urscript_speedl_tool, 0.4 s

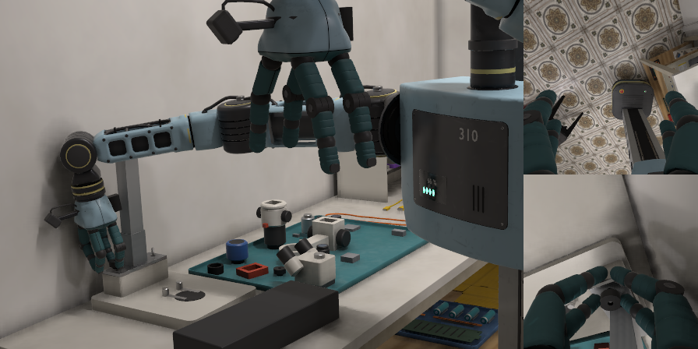R -319 480 1548, 12 99 8, -53 0 85, 2, tips 18 -11 128, 19 7 127, -19 18 131, -19 -19 131. L 36 137 771, 0 100 0, -47 0 88, 112, tips 19 66 131, 19 -66 131, -19 -66 131, -19 66 131. Base. Camera 567, -1 20 98, 100 5 0

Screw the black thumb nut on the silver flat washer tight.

speedl(in_tool([-0.011, -0.032, 0.002, -0.26, 0.01, -1.85]), a=5) # right
rq_move(183) # right
set_thumb([0.000, -0.017, 0.004]) # right
set_index([0.000, 0.021, 0.005]) # right
set_middle([0.000, 0.025, 0.004]) # right
set_ring([0.000, -0.023, 0.006]) # right
speedl(in_tool([0.001, 0.000, 0.001, 0.00, 0.00, 0.00]), a=5) # left
rq_move(0) # left
set_thumb([0.000, 0.000, 0.000]) # left
set_index([0.000, 0.000, 0.000]) # left
set_middle([0.000, 0.000, 0.000]) # left
set_ring([0.000, 0.000, 0.000]) # left
set_base([0.000, 0.000, 0.002])
